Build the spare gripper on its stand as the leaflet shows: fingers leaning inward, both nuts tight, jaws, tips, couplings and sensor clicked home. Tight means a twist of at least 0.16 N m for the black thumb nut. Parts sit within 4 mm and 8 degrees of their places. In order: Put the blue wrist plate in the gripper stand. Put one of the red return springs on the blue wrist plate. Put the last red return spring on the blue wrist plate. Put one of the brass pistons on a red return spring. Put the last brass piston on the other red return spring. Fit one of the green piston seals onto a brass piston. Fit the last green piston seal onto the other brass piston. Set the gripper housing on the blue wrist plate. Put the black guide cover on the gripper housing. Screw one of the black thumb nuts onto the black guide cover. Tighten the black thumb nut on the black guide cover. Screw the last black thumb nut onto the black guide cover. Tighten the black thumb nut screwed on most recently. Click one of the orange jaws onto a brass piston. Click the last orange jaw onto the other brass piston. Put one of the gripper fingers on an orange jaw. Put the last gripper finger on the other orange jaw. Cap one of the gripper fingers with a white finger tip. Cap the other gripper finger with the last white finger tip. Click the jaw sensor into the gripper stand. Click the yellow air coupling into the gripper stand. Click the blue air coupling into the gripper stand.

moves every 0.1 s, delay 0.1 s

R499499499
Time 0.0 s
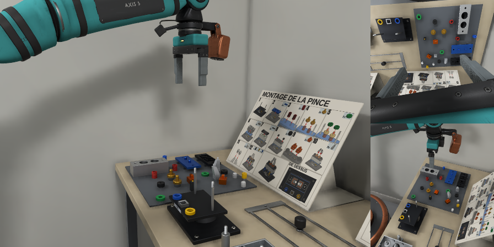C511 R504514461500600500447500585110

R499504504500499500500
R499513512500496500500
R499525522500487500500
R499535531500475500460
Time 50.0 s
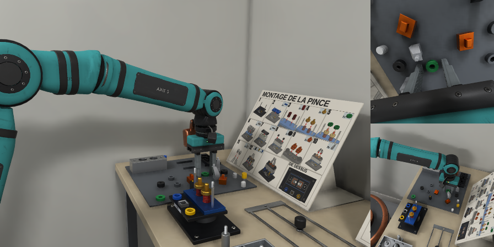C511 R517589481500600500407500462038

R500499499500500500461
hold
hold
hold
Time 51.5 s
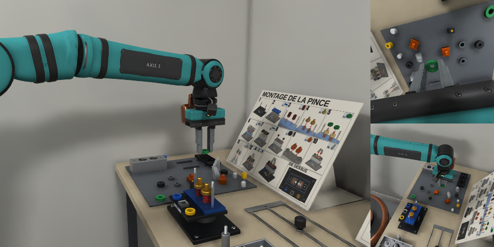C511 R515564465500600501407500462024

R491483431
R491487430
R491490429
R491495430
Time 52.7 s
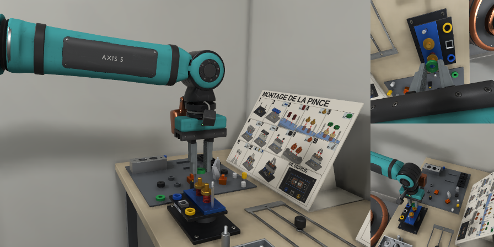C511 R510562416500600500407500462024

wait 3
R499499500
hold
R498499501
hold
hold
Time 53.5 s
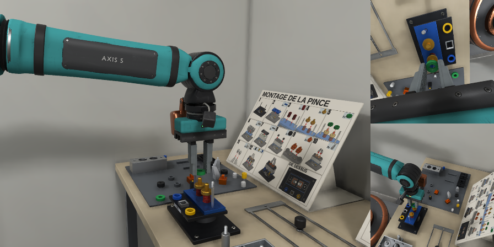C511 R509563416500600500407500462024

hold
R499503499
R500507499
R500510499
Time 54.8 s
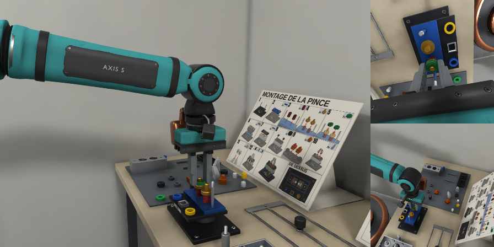C511 R509569416500600500407500462024

hold
hold
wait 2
R499489499
R498478501
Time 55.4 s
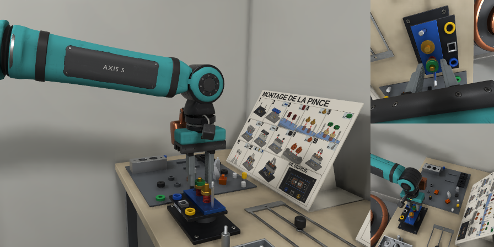C511 R509569416500600500407500462034

R490467507
R480463515
R469474524
R460490532500500500505
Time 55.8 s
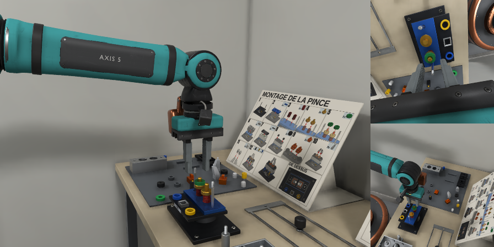C511 R507560418500600500407500462034

R456507535
R455517535
R460528531
R467535525
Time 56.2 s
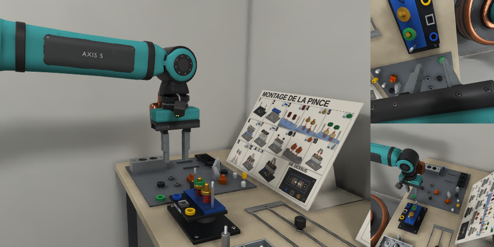C511 R495559428500600500407500462039

R478536517
R488530509
R495518503
hold
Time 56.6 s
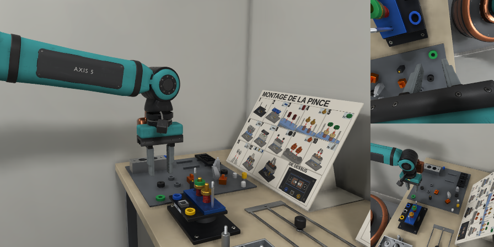C511 R484572437500600499407500462039

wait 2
R499499500
hold
R499504500
R499513499500500499500
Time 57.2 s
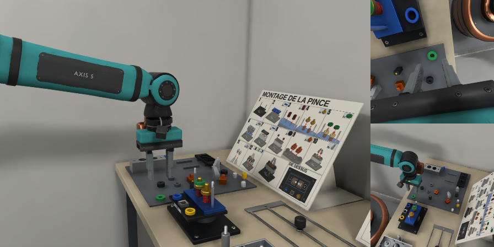C511 R484574437500600500407500462039

R499524499
R499532499
R499532499
R499526500
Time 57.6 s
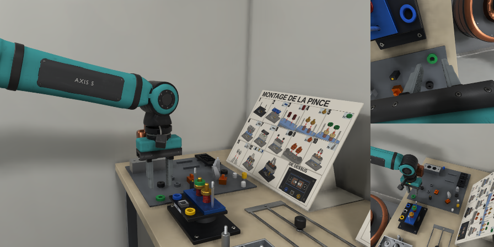C511 R484581437500600500407500462039

R499517499
hold
hold
hold
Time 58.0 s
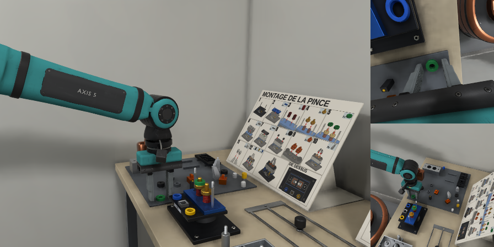C511 R484589437500600500407500462039

R499499500500500500461
hold
hold
hold
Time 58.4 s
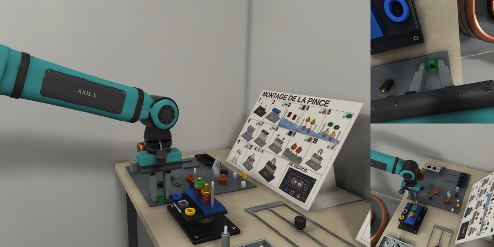C511 R484589437500600500407500462024

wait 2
R500489499
R500477499
R502460497
R504449494
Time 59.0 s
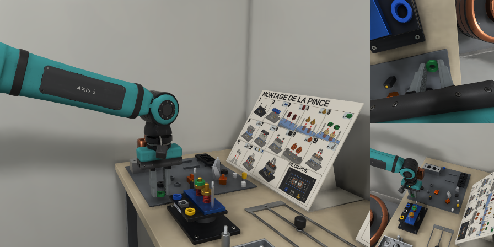C511 R484586437500600500407500462023

R510443489
R515443483
R524451475
R531462467
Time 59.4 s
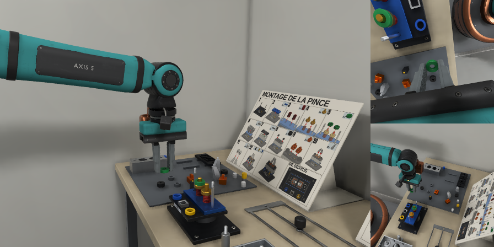C511 R488566433500600500407500462023

R538477460
R542490456
R543499455
R541504457
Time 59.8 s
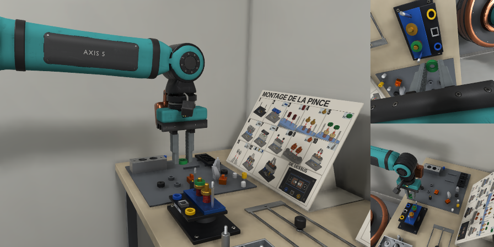C511 R499558422500600500407500462023

R533507465
R524510475
R513510485
R505508493
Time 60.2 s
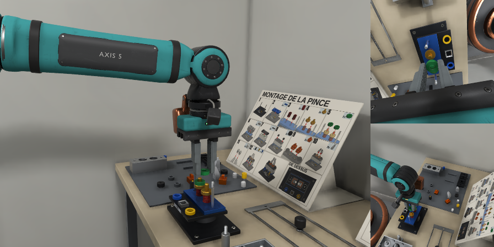C511 R512561409500600500407500462023

R500505498
R499503500
hold
hold
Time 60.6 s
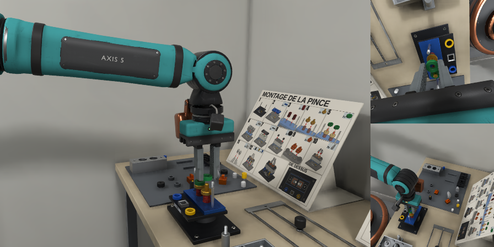C511 R513563408500600500407500462023

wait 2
R499502499
R499507499
R499510499
R499510500
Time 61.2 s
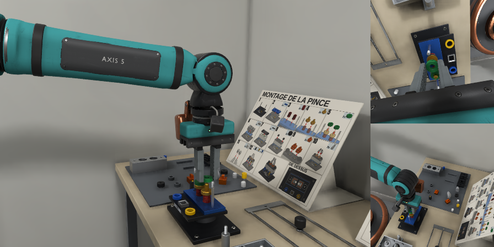C511 R513564407500600500407500462023

R499511500
R499511500
R499508500
hold
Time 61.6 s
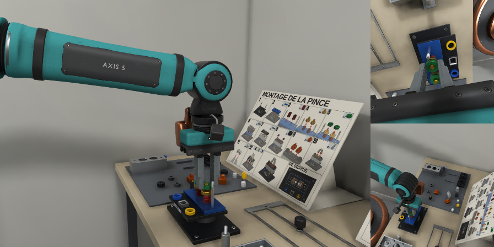C511 R513568407500600500407500462023

hold
hold
R499499500500500500515
R499499500500500500510
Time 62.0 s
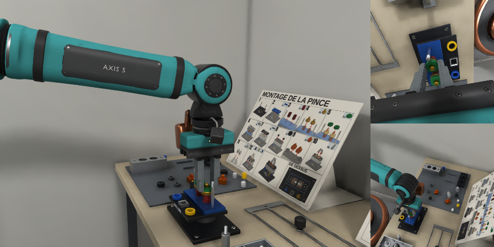C511 R513569407500600500407500462023

hold
hold
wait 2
R498486500
R497474503500499500500
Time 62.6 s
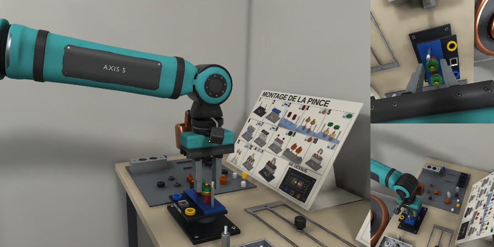C511 R513569407500600500407500462033

R490465518500495500500
R482467534500490500527
R474477550500481500500
R470490558500473500500
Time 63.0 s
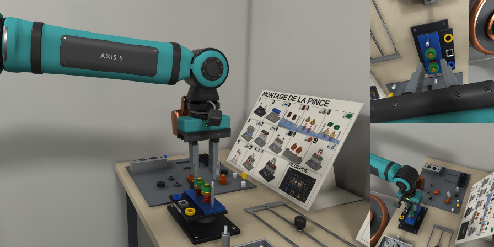C511 R510560412500600500409500458037

R468501562500467500500
R467508563500464500500
R467511563501462501500
R467512562501462501500
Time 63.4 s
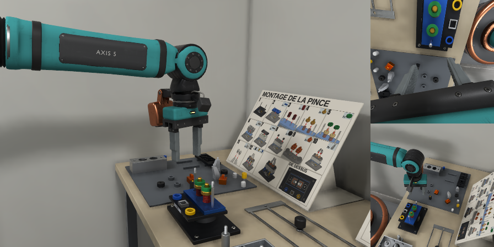C511 R502558430501600499426500433060

R468513562501462501500
R468513563501462501500
R468513563500462501500
R467513563501462501500
